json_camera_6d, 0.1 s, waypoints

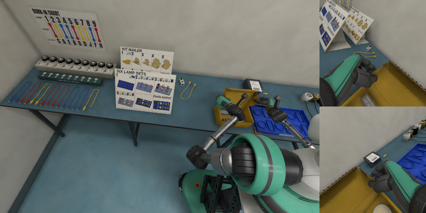R 661 -48 1017, -48 -27 84, 85 -37 37, 3, tips 17 39 124, 20 60 125, 1 55 125, -12 52 121, -27 51 109. L 442 -61 1011, 44 -23 87, 85 44 -31, 5, tips 17 -37 123, 22 -58 127, 5 -55 124, -12 -50 121, -27 -52 109. Base. Camera 1746, 5 -57 -82
{"right": {"position": [0.661, -0.048, 1.017], "rotation": [-0.214, -0.888, -0.408, 0.851, -0.375, 0.369], "gripper": 0.003, "thumb": [0.017, 0.039, 0.124], "index": [0.020, 0.060, 0.125], "middle": [0.001, 0.055, 0.125], "ring": [-0.012, 0.052, 0.121], "little": [-0.027, 0.051, 0.109]}, "left": {"position": [0.442, -0.061, 1.011], "rotation": [0.306, -0.869, -0.389, 0.846, 0.436, -0.308], "gripper": 0.005, "thumb": [0.017, -0.037, 0.123], "index": [0.022, -0.058, 0.127], "middle": [0.005, -0.055, 0.124], "ring": [-0.012, -0.050, 0.121], "little": [-0.027, -0.052, 0.109]}, "base": [0.000, 0.000, 0.000]}

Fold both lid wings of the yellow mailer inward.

{"right": {"position": [0.664, -0.049, 1.019], "rotation": [-0.240, -0.875, -0.421, 0.814, -0.417, 0.403], "gripper": 0.023, "thumb": [0.016, 0.027, 0.124], "index": [0.021, 0.070, 0.125], "middle": [0.001, 0.068, 0.125], "ring": [-0.013, 0.065, 0.121], "little": [-0.028, 0.065, 0.110]}, "left": {"position": [0.439, -0.063, 1.013], "rotation": [0.331, -0.855, -0.399, 0.812, 0.474, -0.342], "gripper": 0.025, "thumb": [0.015, -0.026, 0.124], "index": [0.022, -0.072, 0.125], "middle": [0.005, -0.067, 0.124], "ring": [-0.012, -0.063, 0.121], "little": [-0.027, -0.067, 0.109]}, "base": [0.000, 0.000, 0.000]}
